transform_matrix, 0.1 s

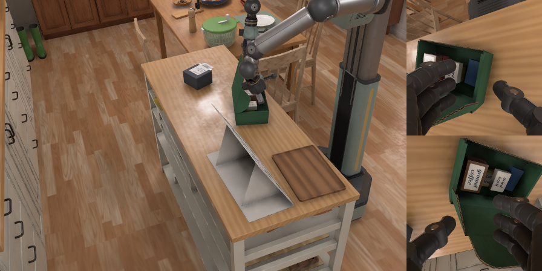R 480 -100 240, 19 22 -96, -5 98 21, 43, tips 0 -31 145, 23 30 146, 0 30 146, -23 30 147. L 550 171 204, -41 -36 -83, 20 86 -47, 43, tips 0 31 145, 23 -29 146, 0 -29 147, -23 -29 147. Base. Camera 1268 1581 1259, -23 -74 -63, -93 35 -7
right matrix: -0.980 -0.047 0.194 0.480 -0.004 0.976 0.216 -0.100 -0.199 0.211 -0.957 0.240; gripper: 0.043; thumb: 0.000 -0.031 0.145; index: 0.023 0.030 0.146; middle: 0.000 0.030 0.146; ring: -0.023 0.030 0.147
left matrix: -0.888 0.200 -0.414 0.550 0.362 0.858 -0.363 0.171 0.283 -0.472 -0.835 0.204; gripper: 0.043; thumb: 0.000 0.031 0.145; index: 0.023 -0.029 0.146; middle: 0.000 -0.029 0.147; ring: -0.023 -0.029 0.147
base: 0.000 0.000 0.000

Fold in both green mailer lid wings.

right matrix: -0.974 -0.126 0.186 0.484 -0.084 0.972 0.218 -0.111 -0.208 0.197 -0.958 0.224; middle: 0.000 0.029 0.146; ring: -0.023 0.029 0.147
left matrix: -0.845 0.433 -0.314 0.556 0.517 0.810 -0.275 0.160 0.135 -0.395 -0.909 0.211; gripper: 0.044; thumb: 0.000 0.032 0.145; index: 0.023 -0.030 0.146; middle: 0.000 -0.031 0.147
